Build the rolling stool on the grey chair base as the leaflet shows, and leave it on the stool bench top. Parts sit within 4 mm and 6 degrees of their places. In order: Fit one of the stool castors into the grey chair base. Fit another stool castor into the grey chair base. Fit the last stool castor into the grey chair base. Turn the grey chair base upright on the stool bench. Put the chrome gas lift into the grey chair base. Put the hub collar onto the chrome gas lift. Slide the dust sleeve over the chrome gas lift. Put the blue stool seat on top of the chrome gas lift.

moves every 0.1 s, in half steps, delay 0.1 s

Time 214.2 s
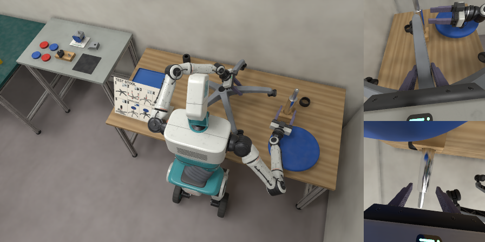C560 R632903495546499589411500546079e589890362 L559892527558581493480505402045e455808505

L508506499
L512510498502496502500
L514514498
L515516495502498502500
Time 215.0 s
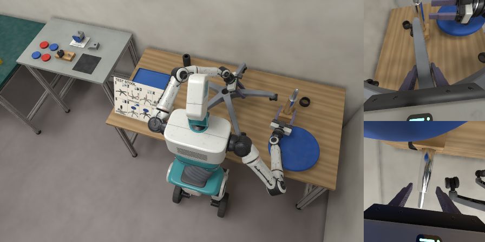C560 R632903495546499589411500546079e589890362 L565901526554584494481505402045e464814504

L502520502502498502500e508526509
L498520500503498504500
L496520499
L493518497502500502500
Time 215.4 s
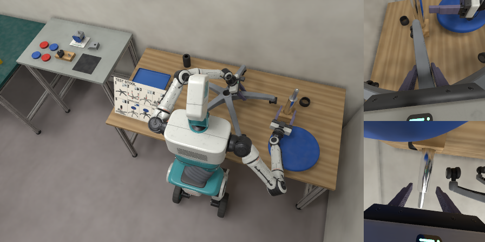C560 R632903495546499589411500546079e590890362 L567908526551586494480505402045e467821505

L492518499503500504500e503516508
L490516502503500504500
L492514503502500502500
L492516501502500502500
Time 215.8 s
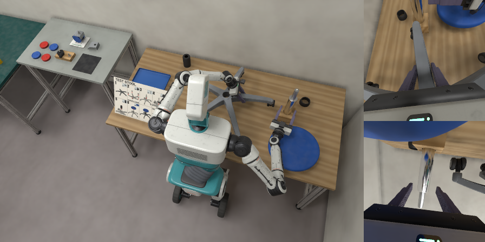C560 R632903495546499589411500546079e590890362 L566913526549587495481505402045e467824506

L496514501502502502500
L496514501
L500512502504500501500e503514504
L502512502504500501500
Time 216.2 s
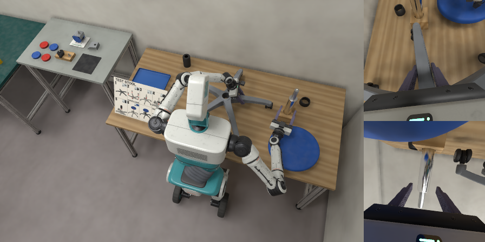C560 R632903495546499589411500546079e590890362 L565919526546588495480505402045e469828506

L504508499
L504508497504500499500
Re498500500 L506508499502500500500e508522501
L506508499502500500500
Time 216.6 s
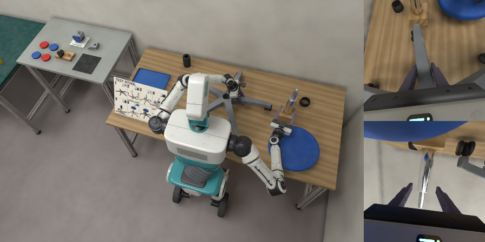C560 R632903495546499589411500546079e590890362 L566923526544590495480504402045e471833506

L504504501504500497500
L504506499504500499500
L504510499
L504514497
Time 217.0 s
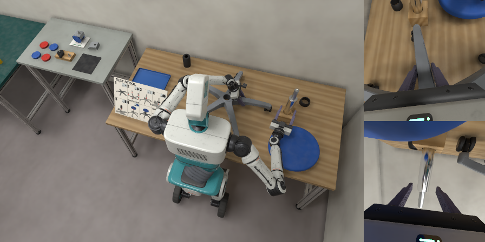C560 R632902495546499589411500546079e589890362 L566924526544590495480504402045e471834505

Le504514499
hold
hold
hold
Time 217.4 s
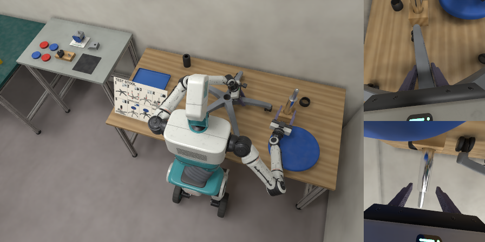C560 R632902495546499589411500546079e589890362 L567924526544590495481504402045e471835505

hold
L504512497502502502529
L504506497
L501504496
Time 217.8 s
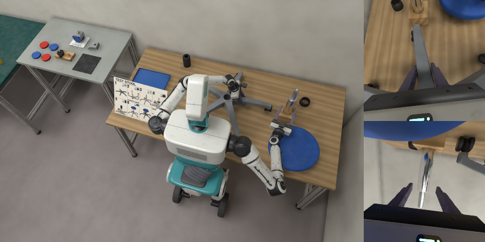C560 R632902495546499589411500546079e589890362 L567924526544590495481504402045e472835505

hold
hold
hold
hold
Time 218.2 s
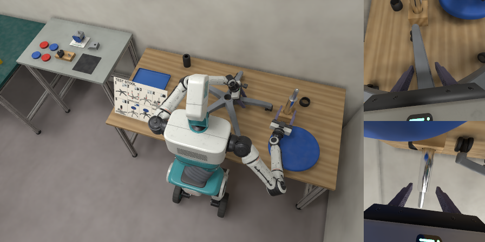C560 R632902495546499589411500546079e590890362 L567924525543590496480505402074e472835505

hold
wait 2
L500502500
hold
hold
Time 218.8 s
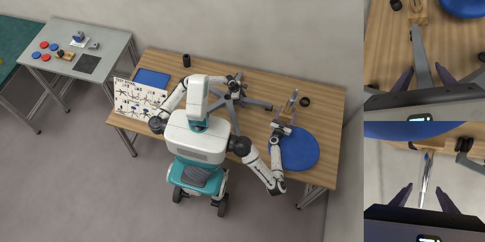C560 R632902495546499589411500546079e590890362 L567925525543590496480505402074e472835505

hold
L498496500
R500500502 L496492501
R503500504 L488478502
R503500508 L482464499
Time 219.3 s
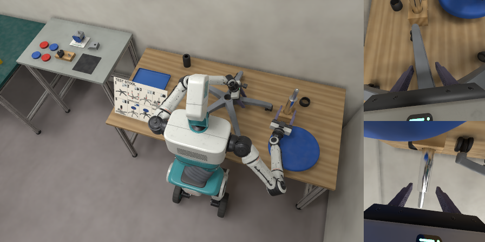C560 R632902495546499589411500546079e590890362 L566923526543590496480505402074e472834505

R504500511 L476450502
R509500515 L469446507
R511500516 L457450511
R511498518 L447460513e446466517
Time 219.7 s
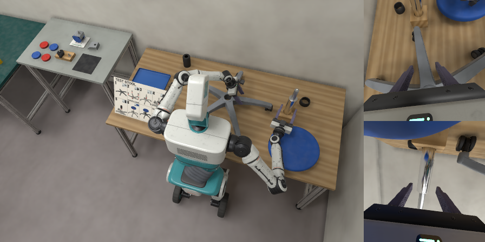C560 R634902498546499589411500546079e591891365 L560913527543590496480506402074e465825507

R510500521 L438468519
R510500521 L431474524
R512500522 L427476525
R514500522 L425476523
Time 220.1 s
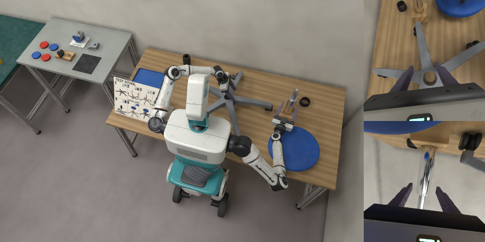C560 R636902502546499589411500546079e593891369 L546906531543590496480505402074e452818511

R512500522 L423476523
R512498522 L421476524
R512500522 L421476524
R512500522 L423474523
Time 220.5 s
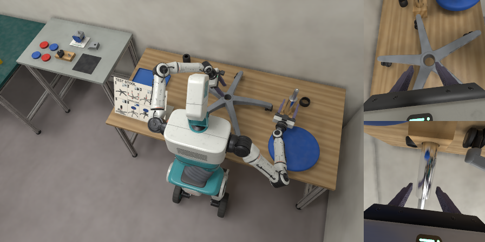C560 R639902508546499589411500546079e596892374 L529900537544590496480505402074e436813512

R512500522 L425476523
R514500520 L427478523
R514500520 L423480523
R511500518 L421476524
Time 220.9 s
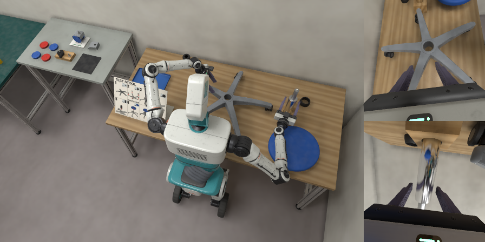C560 R642902512546499589411500546079e598893379 L512895542544590496480505402074e421811511

R509500519 L422476521
R509502517 L428476520
R506502511 L436480517
R503502506 L448484515e460510491
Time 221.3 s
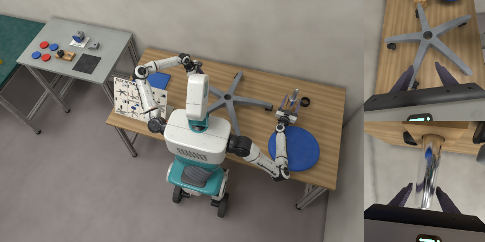C560 R644902516546499589411500546079e599894383 L495889547543590496480505402074e406811508

R503498504 L467490510
L485496505e488512500
hold
hold
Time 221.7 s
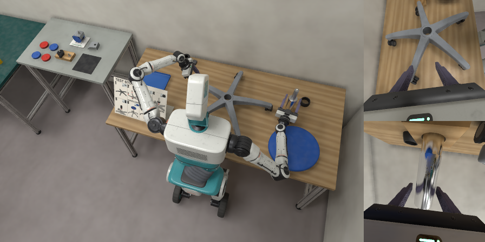C560 R644902517546499589411500546079e599894384 L489887548543590496480505402074e400813507

hold
R500500500500500500460
R500500500500500500460
R500500500500500500460
R500500500500500500460
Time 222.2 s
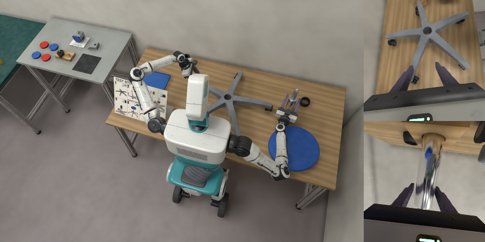C560 R644902517546499589411500546053e599894384 L489887548543590496480505402074e400813507

R500500500500502500460
R500500500500502500490
R500500500500500500490
R500500500500500500490
hold
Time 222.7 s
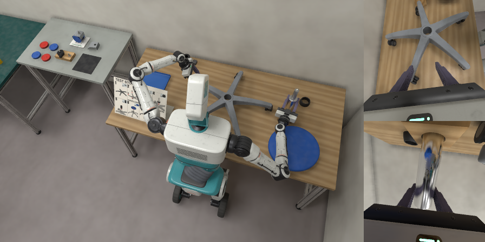C560 R644902517546499589411501546053e599894384 L489887548543590496480505402074e400813507

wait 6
R502502500
hold
hold
hold
R502500500
R502494500
R502482500
R502468502
R500448502
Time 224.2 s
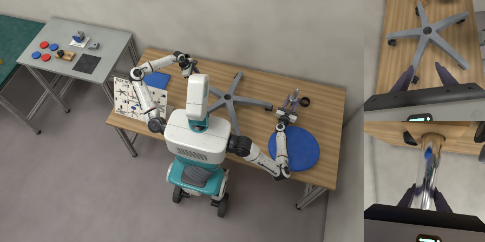C560 R645902517547500589411500547053e600893384 L489888548543590496480505402074e400814507

R500442500
R498440500
R498444500
R498446500e526454498
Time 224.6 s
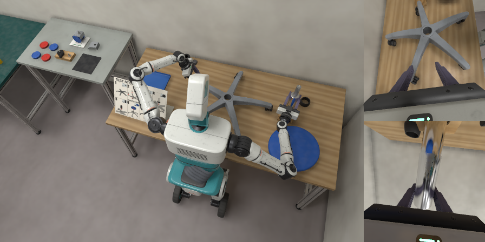C560 R645892517547500589411500547053e607883383 L489887548543590496480505402074e400813507

R500448500
R500454498
R500464498
R500476498
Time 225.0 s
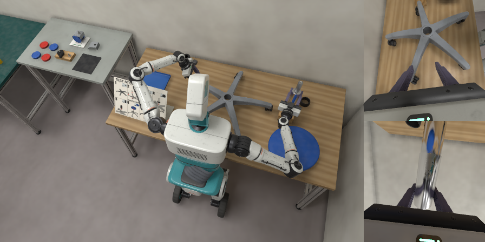C560 R645881517546499589411500546053e612873383 L489887548543590496480505402074e400813507

R498484500
hold
hold
hold
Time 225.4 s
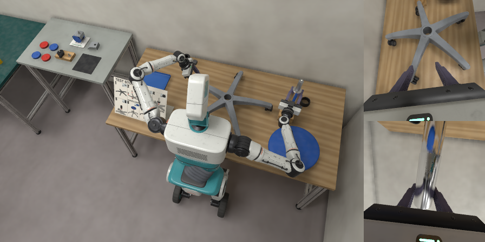C560 R645879517547499589411501547053e613872383 L489888548543590496480505402074e400813507

hold
hold
R498494498
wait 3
R496490501500498500500
R492484501500496500500
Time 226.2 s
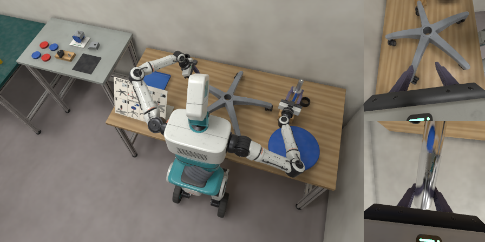C560 R645879517546499589411500546053e613872383 L489888548543590496480505402074e400813507

R485466505500490500500
R475450506500486500500
R466436506502482500500e517434493
R459434507502478498500e515426491
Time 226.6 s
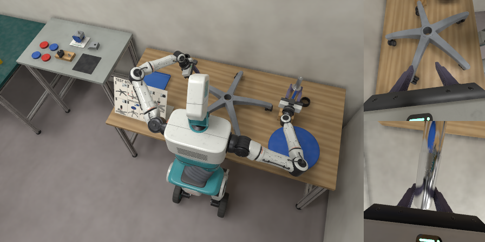C560 R639870518536499593407500536053e616861381 L489887548543590496480505402074e400813507

R451438512500476498500
R443446514500476500500
R435460511502476500500e502486498
R429474510502476498500
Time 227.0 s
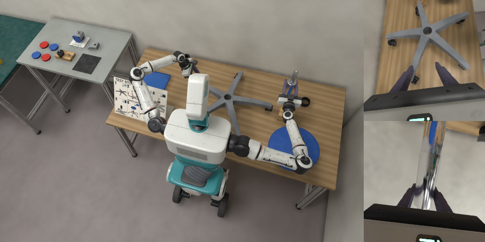C560 R627860521518500598402500518053e617852380 L489888548543590496480505402074e400813507

R423486511502476500500
R421488513502474500500
R417490514500472500500
R417490512500472498500
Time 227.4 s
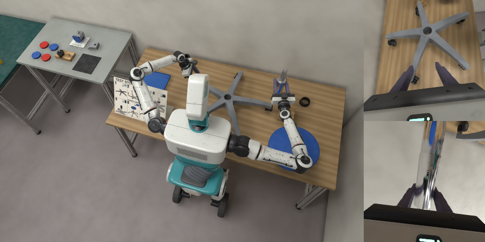C560 R612858524501499600400500501053e617853381 L489887548543590496480505402074e400813507

R415492510500474498500
R414492508500474500500
R414490508500472500500
R415490510500472500500
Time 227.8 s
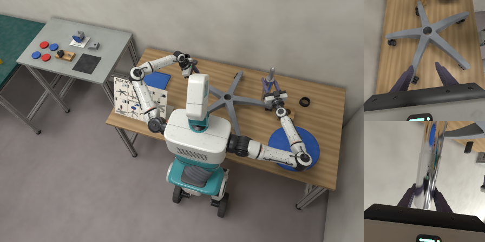C560 R593857526480499598402501480053e618856385 L489888548543590496480505402074e400813507

R417488510502472500500
R417488510502472500500e500530538
R418490508500474500500
R420490507500474500500
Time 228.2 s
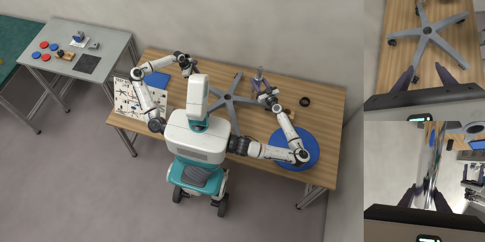C560 R574856529459499591409501459053e618861393 L489888548543590496480505402074e400813507

R418490508500472500500
R418490510500472500500
R420490507500474500500
R422492507500476500500
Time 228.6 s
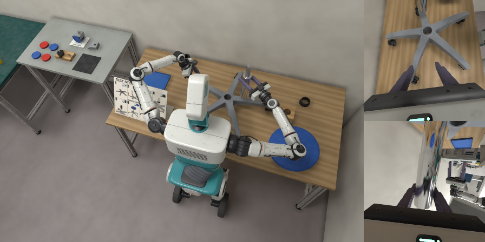C560 R556855531441499581419501441053e618866404 L489888548543590496480505402074e400814507

R428494504500478502500
R436498503502480500500
R442504504502480500500
R446506505500482500500
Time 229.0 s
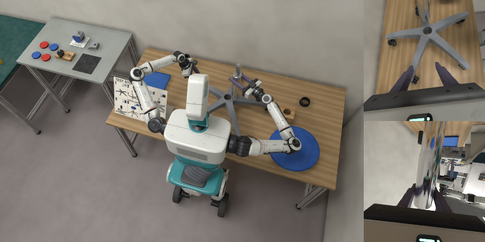C560 R541855532428499570430501428053e615872415 L489887548543590496480505402074e400814507

R454504506500486500500
R462504504500488500500
R476502502
R488498500500498500500
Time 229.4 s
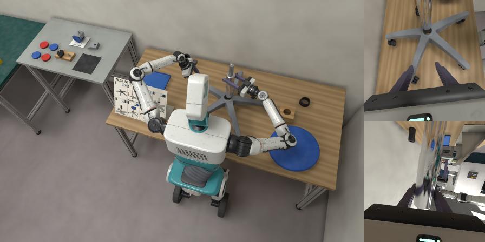C560 R531857534421499561439501421053e610877425 L489888549543590496480505402074e400814507

R496496499
hold
hold
R500500500
R500504502
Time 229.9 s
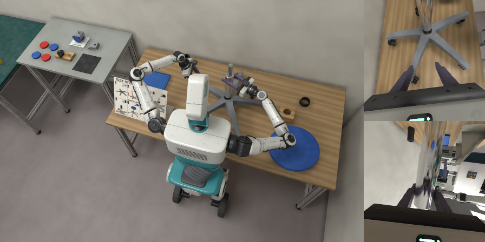C560 R530857534421499561439501421053e610877425 L489888548543590496480505402074e400814507

R500508502
R500510500
R500512498
R500514498
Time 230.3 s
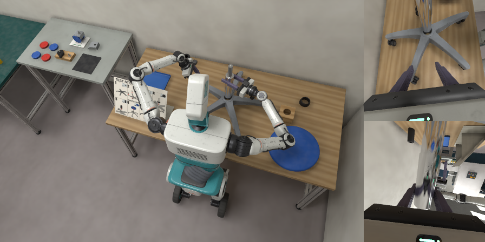C560 R530860534421499561439501421053e609879424 L489888548543590496480505402074e400814507

R500514498
R500516498
R500518498
R500520498
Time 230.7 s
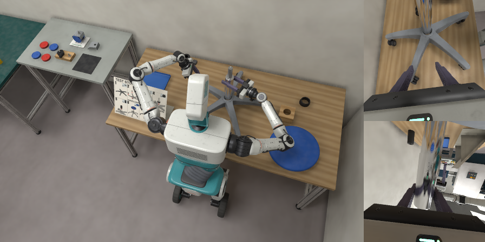C560 R530864534421499561439501421053e609881424 L489888548543590496480505402074e400814507

R500522498
R500524500
R498526500
R498526500
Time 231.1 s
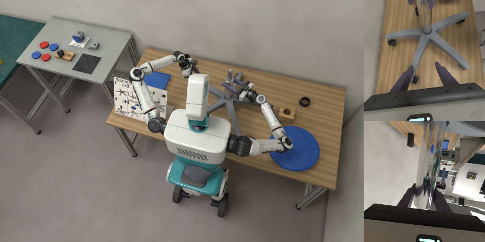C560 R531870534421499561439501421053e607884423 L489888548543590496480505402074e400814507

R498526500
R500524500
R500522498
R498518498
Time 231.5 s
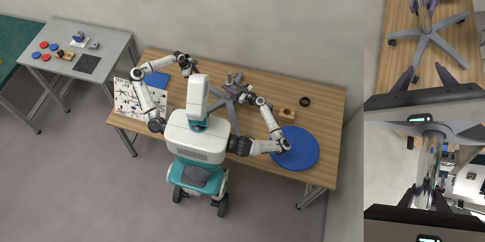C560 R530877534421499561439501421053e604888421 L489888548543590496480505402074e400814507

R498514498
R500510500
R500506500
R500504498
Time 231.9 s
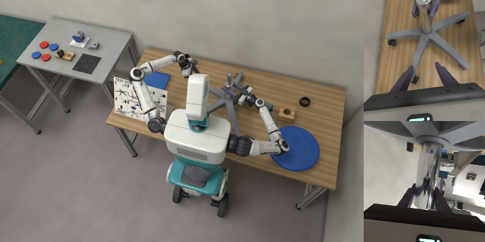C560 R530881534421499561439501421053e603890421 L489888548543590496480505402074e400814507

hold
R500498500
hold
hold
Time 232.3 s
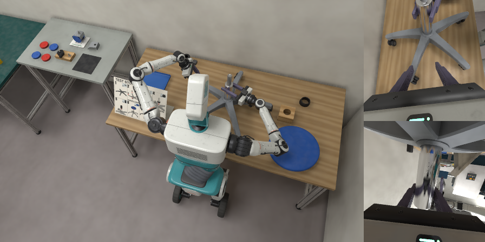C560 R530882534421499561439501421053e603890421 L489888548543590496480505402074e400814507

R500500498
R500504498
R498506500
R498506500
R500506498e500498500
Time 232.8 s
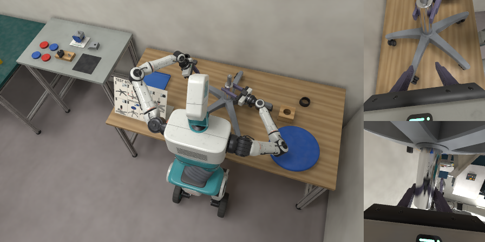C560 R530883534421499561439501421053e602891421 L489888548543590496480505402074e400814507

R500504498
R498504498
R498504500
R500504500
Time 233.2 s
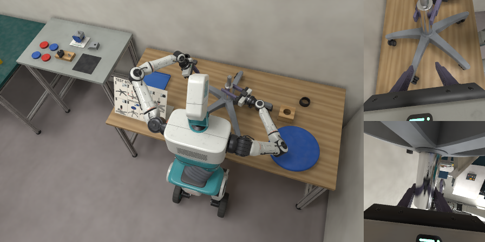C560 R530885534421499561439501421053e602891420 L489888548543590496480505402074e400813507

R500506500
R500508500
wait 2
R500504500
R500500500
R500494500
R500490500
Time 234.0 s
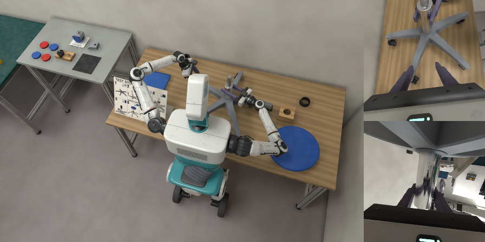C560 R530885534421499561439501421053e602892420 L489888548543590496480505402074e400813507

R500488498
R500484498
hold
R500490500
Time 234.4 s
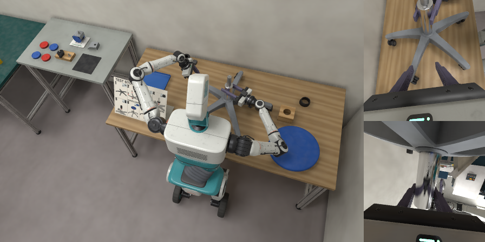C560 R530884534421499561439501421053e602891420 L489888548543590496480505402074e400813507

R500492500
hold
hold
hold
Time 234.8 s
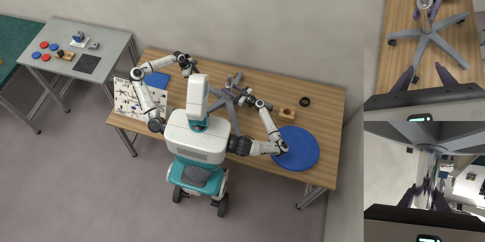C560 R530883534421499561439501421053e602891420 L489887548543590496480505402074e400813507

R500490500
R500484500
R500476498
R500468498
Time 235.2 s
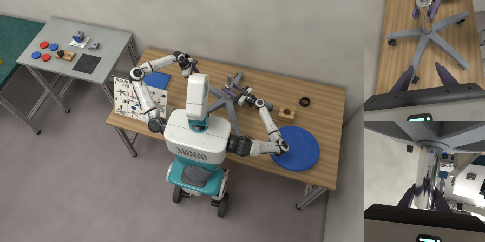C560 R530881534421499561439501421053e603889421 L489888548543590496480505402074e400813507

R500458498
R500452498
R500450498
R498448500
